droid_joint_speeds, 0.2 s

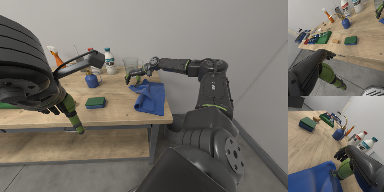R joints -51 106 41 81 145 -39 -56, 542 -433 29, 26 18 -95, 79 52 31, 42, tips 15 19 124, 21 76 125, 4 76 125, -13 74 122, -28 75 109. L joints 128 10 -87 110 -88 93 -80, 357 -55 165, 0 0 -100, -100 0 0, 96, tips 15 12 123, 21 -106 124, 4 -106 125, -13 -107 122, -28 -104 102. Torso joints 314. Head -47 39. Camera 80 -66 394, 53 -57 -63, -73 -68 0

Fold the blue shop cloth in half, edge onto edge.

[0.00, 0.00, 0.00, 0.00, 0.00, 0.00, 0.00, 0.58, 0.000, 0.000, 0.000, 0.000, 0.000, 0.000, 0.000, 0.000, 0.000, 0.000, 0.000, 0.000, 0.000, 0.000, 0.000, 0.00, 0.00, 0.00, 0.00, 0.00, 0.00, 0.00, 0.00, 0.000, 0.000, 0.000, 0.000, 0.000, 0.000, 0.000, 0.000, 0.000, 0.000, 0.000, 0.000, 0.000, 0.000, 0.000, 0.000, 0.00, 0.00]
